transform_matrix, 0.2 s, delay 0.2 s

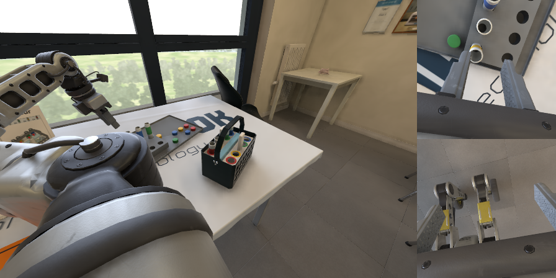R 351 -198 1046, 0 0 -100, 0 -100 0, 110. L 21 653 934, 25 12 -96, 46 -89 1, 38. Base. Head 58 36. Camera 86 74 1192, 43 69 -59, 85 -53 0
right matrix: 1.000 -0.001 -0.001 0.351 -0.001 -1.000 0.000 -0.198 -0.001 0.000 -1.000 1.046; gripper: 0.110
left matrix: 0.851 0.463 0.246 0.021 0.447 -0.886 0.121 0.653 0.274 0.007 -0.962 0.934; gripper: 0.038
base: 0.000 0.000 0.000
head: 1.012 0.627

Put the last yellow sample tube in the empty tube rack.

right matrix: 1.000 0.000 0.000 0.351 0.000 -1.000 0.000 -0.198 0.000 0.000 -1.000 1.047
left matrix: 0.823 0.517 0.237 0.014 0.498 -0.856 0.140 0.662 0.275 0.002 -0.961 0.901
head: 1.010 0.627
